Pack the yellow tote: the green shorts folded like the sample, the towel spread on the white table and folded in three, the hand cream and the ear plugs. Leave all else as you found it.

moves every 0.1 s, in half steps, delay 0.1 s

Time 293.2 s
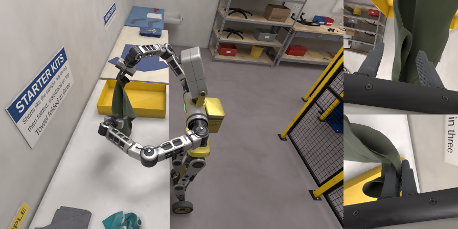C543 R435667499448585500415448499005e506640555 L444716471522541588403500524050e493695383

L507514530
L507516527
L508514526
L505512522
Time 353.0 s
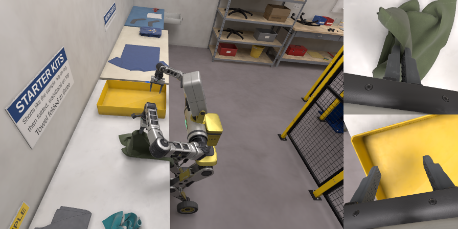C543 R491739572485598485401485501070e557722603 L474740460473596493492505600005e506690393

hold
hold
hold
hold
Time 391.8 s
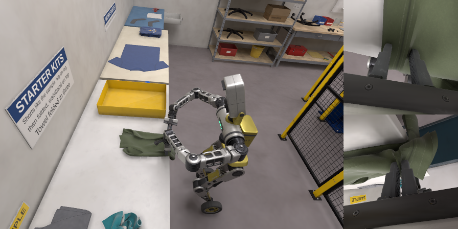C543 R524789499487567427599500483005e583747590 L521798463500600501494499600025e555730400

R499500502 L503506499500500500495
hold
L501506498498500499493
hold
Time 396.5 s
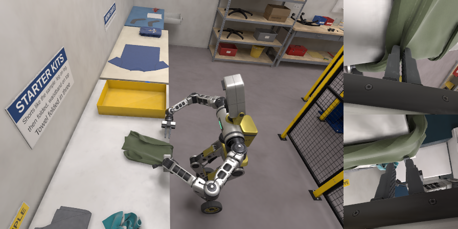C543 R523785490496549413600500495018e581754586 L520794439497583556496444583006e579739365

R517474545507500500500
R519472542510498499509
R522474537510498499500
R521476534507498500507
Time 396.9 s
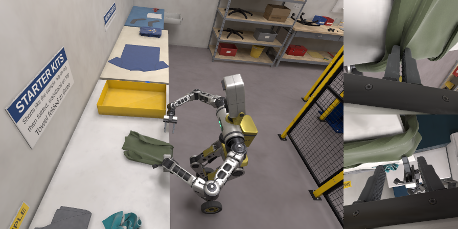C543 R526779500496554416600500496053e585748592 L520794439497583556496444583006e579739365

R519476530507498500500
R518478525505498499500
R511488513
hold
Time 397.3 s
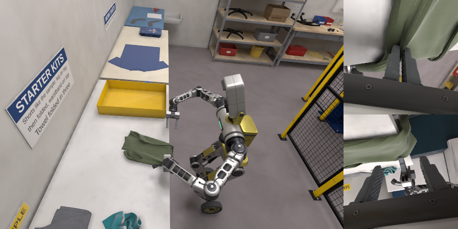C543 R530775506497558419600500497060e589744595 L520794439497583556496444583006e579739365

hold
R500500500502500501500
hold
hold
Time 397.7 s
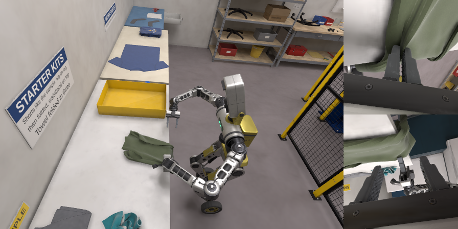C543 R530774506497559419600500497060e589744595 L520794439497583556496444583006e579739365

hold
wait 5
L497500501
L493500500 B498500500
L488500500 B495500500
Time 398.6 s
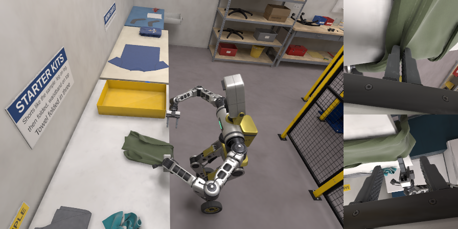C543 R530775506497559419600500497060e589744595 L520794439497583556496444583006e579739365

L487500499 B492500500
L482498498 B490500500
L478500501 B489500500
L474500500 B488500500
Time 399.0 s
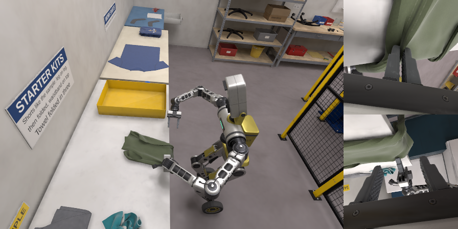C543 R534775506497559419600500497060e593744595 L520794439497583556496444583006e581739367

L472500499 B487500500
L472498499 B485500500
L469500500 B484500500
L468500499 B484500500
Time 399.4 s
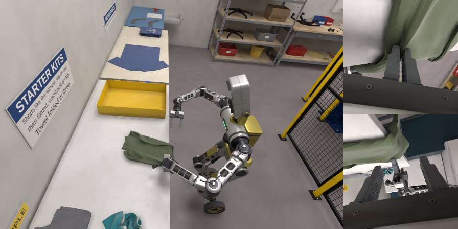C543 R540775506497559419600500497060e599744595 L520794439498583556496444583006e583740371

L468500499 B484500500
L468500499 B484500499
L469498500 B484500499
L469500500 B485500500
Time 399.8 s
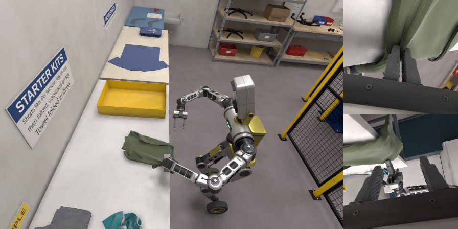C543 R547775507497559419600500497060e606744596 L520794439498583556496444583006e586740377

L471500498 B486500500
L472500499 B487500500
L477500500 B488500500
L479500499 B490500500
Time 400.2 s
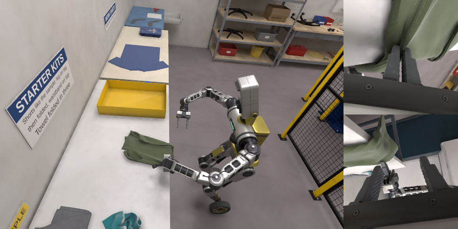C543 R553775507497559419600500497060e612744596 L520794439498583556496444583006e588740382

L484500500 B491500500
L486500501 B493500500
L490500501 B495500500
hold
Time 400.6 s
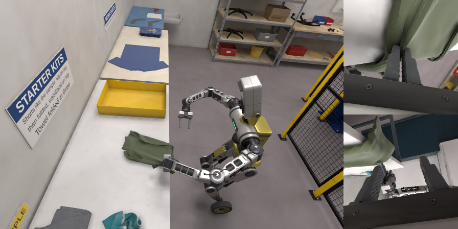C543 R556774507497559419600500497060e615744596 L521794439497583556496444583006e590740385

L498500499
hold
hold
hold
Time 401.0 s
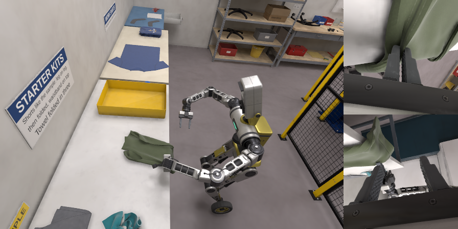C543 R557775507497559419600500497060e615744596 L520794439497583556496444583006e590740385

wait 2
R499502495498502499500
R497504486495506497500
R496506476490508496500
R494508468487512494500
R490508459482518491500
